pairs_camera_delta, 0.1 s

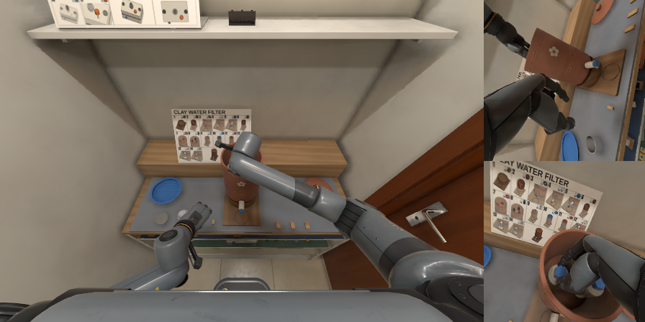R -38 10 701, -31 68 67, 19 -64 74, 10, tips 14 25 123, 25 59 126, 6 44 66, -13 41 58. L -165 218 630, -30 31 90, -58 69 -43, 20, tips 17 -21 124, 26 -72 125, 6 -44 74, -13 -40 66. Base. Head 0 50. Camera 876, 0 -64 -77

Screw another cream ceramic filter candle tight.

R: position x=+1 y=+3 z=+0 rotation rx=-0.8 ry=+5.8 rz=+7.0 grip=-10 thumb thumb_x=+5 thumb_y=+18 thumb_z=-4 index index_x=-2 index_y=-22 index_z=-9 middle middle_x=+0 middle_y=+0 middle_z=-3 ring ring_x=+0 ring_y=+1 ring_z=-2 | L: position x=+0 y=+0 z=+0 grip=+1 thumb thumb_x=+0 thumb_y=+1 thumb_z=+0 index index_x=+0 index_y=-1 index_z=+0 middle middle_x=+0 middle_y=+0 middle_z=+0 ring ring_x=+0 ring_y=-1 ring_z=-1 | head pan=+0.2 tilt=+0.0
